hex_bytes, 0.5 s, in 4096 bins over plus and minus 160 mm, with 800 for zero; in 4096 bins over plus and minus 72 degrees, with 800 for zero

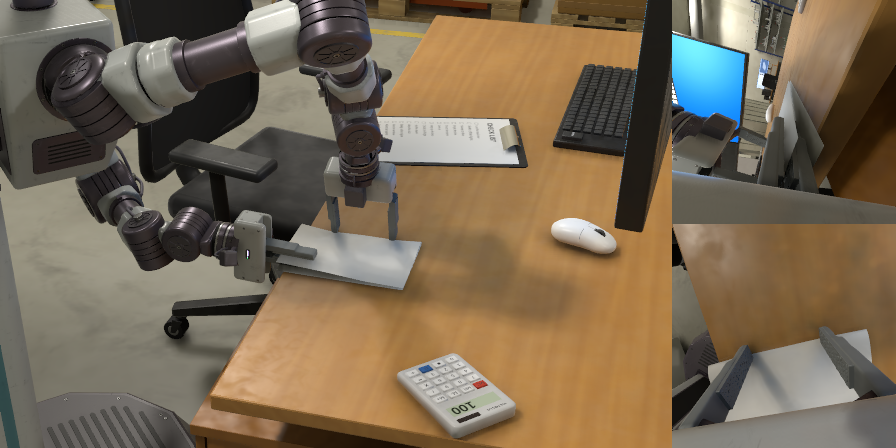R 47 900 1563, 7 96 27, 96 0 -27, 90. L -28 898 1459, 96 5 -27, -5 100 1, 4. Camera 913, 0 50 87, 100 0 0

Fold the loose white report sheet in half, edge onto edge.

8027FF8018008008002287F67967D68088017FDDE6
